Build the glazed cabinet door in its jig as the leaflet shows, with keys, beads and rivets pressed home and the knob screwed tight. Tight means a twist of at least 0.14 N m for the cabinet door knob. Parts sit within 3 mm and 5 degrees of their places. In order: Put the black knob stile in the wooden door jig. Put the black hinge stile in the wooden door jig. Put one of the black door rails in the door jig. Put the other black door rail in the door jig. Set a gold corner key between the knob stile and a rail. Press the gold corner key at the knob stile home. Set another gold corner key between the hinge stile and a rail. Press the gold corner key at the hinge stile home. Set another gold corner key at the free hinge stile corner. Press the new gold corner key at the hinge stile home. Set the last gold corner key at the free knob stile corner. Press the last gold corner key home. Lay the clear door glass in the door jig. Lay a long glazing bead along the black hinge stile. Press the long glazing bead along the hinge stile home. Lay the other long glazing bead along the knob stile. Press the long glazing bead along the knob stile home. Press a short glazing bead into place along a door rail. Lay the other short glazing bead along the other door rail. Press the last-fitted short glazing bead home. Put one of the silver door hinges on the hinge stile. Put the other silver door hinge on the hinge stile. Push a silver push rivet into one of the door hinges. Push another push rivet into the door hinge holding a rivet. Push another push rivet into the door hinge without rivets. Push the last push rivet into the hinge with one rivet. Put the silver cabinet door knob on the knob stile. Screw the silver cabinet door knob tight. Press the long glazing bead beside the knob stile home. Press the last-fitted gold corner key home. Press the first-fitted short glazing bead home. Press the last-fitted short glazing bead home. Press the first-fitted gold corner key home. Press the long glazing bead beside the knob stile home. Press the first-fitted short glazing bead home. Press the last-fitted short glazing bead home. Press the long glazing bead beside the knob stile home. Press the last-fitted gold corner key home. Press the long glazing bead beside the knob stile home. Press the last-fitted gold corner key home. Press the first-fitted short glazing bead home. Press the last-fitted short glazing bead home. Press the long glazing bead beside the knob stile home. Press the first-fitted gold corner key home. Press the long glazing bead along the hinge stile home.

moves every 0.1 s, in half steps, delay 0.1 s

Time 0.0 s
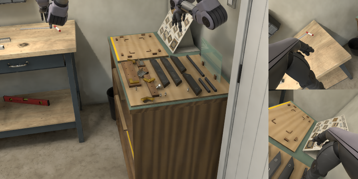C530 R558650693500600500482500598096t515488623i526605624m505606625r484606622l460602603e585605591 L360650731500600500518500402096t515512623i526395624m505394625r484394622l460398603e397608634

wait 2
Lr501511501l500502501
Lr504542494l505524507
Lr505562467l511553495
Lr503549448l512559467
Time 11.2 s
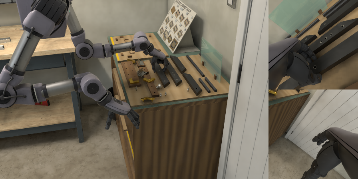C530 R479686504500600490598502518096t515488623i526605624m505606625r484606622l460602603e375636492 L529701655500600500402500482037t515480624i523428626m505428625r489460566l473463560e428653628

Li500501500m500505500
Lt500491499i500505499m500503499r500500499
Lt502473493i499511497m500509496r500500497l500500498
Lt504460485i498519494m500515493 E502500
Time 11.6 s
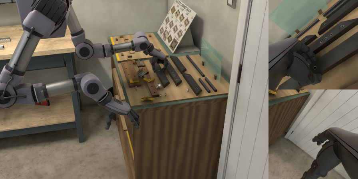C530 R479686504500600490598502518096t515488623i526605624m505606625r484606622l460602603e375636492 L529701655500600500402500482032t515479625i522432626m505432625r489460566l473462559e428653628

Lt505459483i498521493m500518492r500500497l500500497 E513500
Lt505459483i498523492m500520492r500500497 E536500
Lr500500497l500500498 E567500
Lr500500497l500500498 E599500
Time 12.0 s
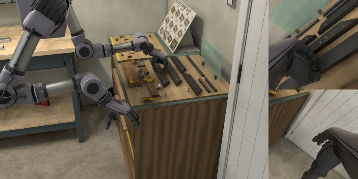C530 R479686504500600490598502518096t515488623i526605624m505606625r484606622l460602603e375636492 L529701655500600500402500482030t515476624i522432626m505432625r489460561l473462556e428653628

Lt505459482m500520491r500499497l500500498 E627500
E649500
Lr500499498l500499498 E663500
E668500
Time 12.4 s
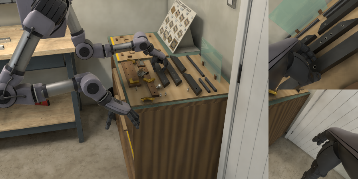C530 R479686504500600490598502518096t515488623i526605624m505606625r484606622l460602603e375636492 L529701655500600500402500482030t515476624i522432626m505432625r488459558l473462554e428653628

E665500
Lr500499499l500499498 E654500
E633500
E607500
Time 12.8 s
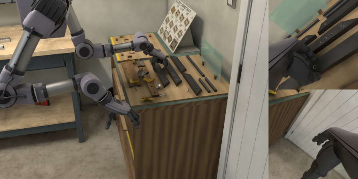C530 R479686504500600490598502518096t515488623i526605624m505606625r484606622l460602603e375636492 L529701655500600500402500482030t515476624i522432626m505432625r488458557l473461552e428653628

E574500
hold
hold
hold
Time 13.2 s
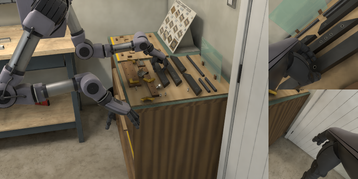C530 R479686504500600490598502518096t515488623i526605624m505606625r484606622l460602603e375636492 L529701655500600500402500482030t515476624i522432626m505432625r488458556l472461551e428653628

hold
hold
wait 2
L502474499
L499450503
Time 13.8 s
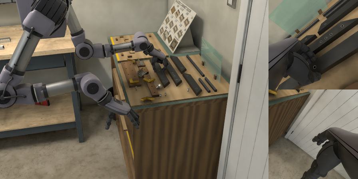C530 R479686504500600490598502518096t515488623i526605624m505606625r484606622l460602603e375636492 L529701655500600500402500482030t515476624i522432626m505432625r488458556l472461551e428653628

L492436523
L476440547
L461456574
L450468591
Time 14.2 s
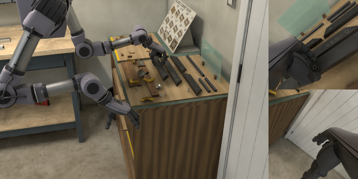C530 R479686504500600490598502518096t515488623i526605624m505606625r484606622l460602603e375636492 L527691659500600500402500482030t514476624i522432626m505432625r488458556l472461551e426653632

L445480600t507459482r500499499l500499500
L446482602
L447484599
L446486598
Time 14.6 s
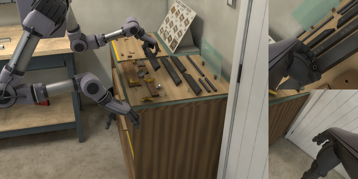C530 R479686504500600490598502518096t515488623i526605624m505606625r484606622l460602603e375636492 L516686678500600500402500482030t516476624i522432626m505432625r488457556l472460551e415652654

L447488599
L446490602
L447492599
L444496601
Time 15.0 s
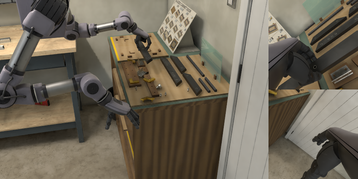C530 R479686504500600490598502518096t515488623i526605624m505606625r484606622l460602603e375636492 L505683698500600500402500482030t516476624i522432626m505432625r488457555l472460551e402641678

L445498600
L447502599
L446504602
L445506600
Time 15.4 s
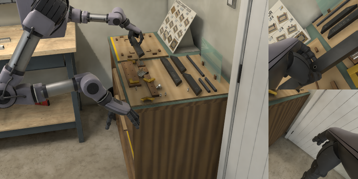C530 R479686504500600490598502518096t515488623i526605624m505606625r484606622l460602603e375636492 L494683718500600500402500482030t516476624i522432626m505432625r488457555l472460551e391621697

L447508599
L447510599t504459482
L447512599
L448514597
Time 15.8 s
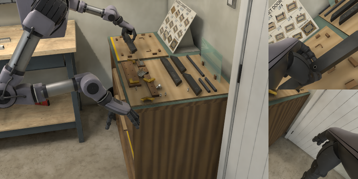C530 R479686504500600490598502518096t515488623i526605624m505606625r484606622l460602603e375636492 L483685739500600500402500482030t516476624i522432626m505432625r488457555l472460551e389605707

L456520581501498502500
L467526564
L480530534
L492530514
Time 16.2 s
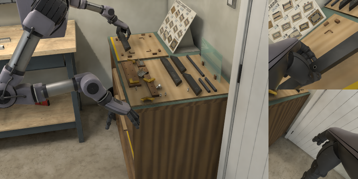C530 R479686504500600490598502518096t515488623i526605624m505606625r484606622l460602603e375636492 L473689756499600500402499482030t515476624i522432626m505432625r488457555l472460551e392605708

L499518503
hold
hold
L500498500
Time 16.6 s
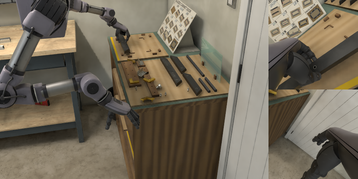C530 R479686504500600490598502518096t515488623i526605624m505606625r484606622l460602603e375636492 L472694758499600500402499482030t515476624i522432626m505432625r488457555l472460551e395610706

L500500500
L502506504499502498500
L505512504499504498500
L504516503
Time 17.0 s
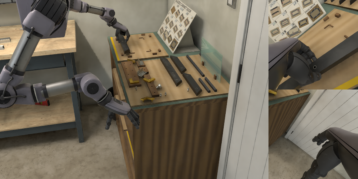C530 R479686504500600490598502518096t515488623i526605624m505606625r484606622l460602603e375636492 L472694758499600500402499482030t515476624i522432626m505432625r488457555l472460551e395611705

L502518499
L500514500
L500512500
L498506501
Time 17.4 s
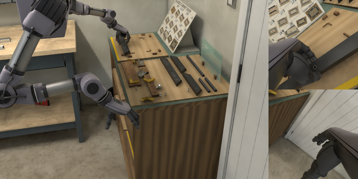C530 R479686504500600490598502518096t515488623i526605624m505606625r484606622l460602603e375636492 L473698758500600500401500483030t515476624i522432626m505432625r488457555l472460551e398614703

L496502500
L493498499
L493500499
L496504500
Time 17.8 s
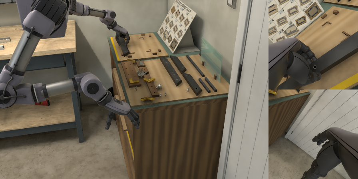C530 R479686504500600490598502518096t515488623i526605624m505606625r484606622l460602603e375636492 L472699758500600500401500483030t515476624i522432626m505432625r488457555l472460551e398615703

L497508499
L500508500
hold
L501500502
